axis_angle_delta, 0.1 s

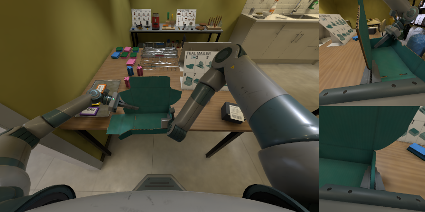R 543 -71 802, 78 2 -63, 2 -100 0, 9. L 577 151 847, 1 -91 -42, -100 -2 3, 3. Base. Head 0 50. Camera 128 2 1401, 64 0 -77, 0 -100 0

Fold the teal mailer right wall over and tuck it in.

right position: 0.5 0.0 -1.2; rotation: -0.01 -0.99 -0.11 4.5; gripper: 3.0
left position: -0.1 -0.3 -0.2; rotation: -0.03 0.47 -0.88 1.0; gripper: 0.2
base: 0.0 0.0 0.0
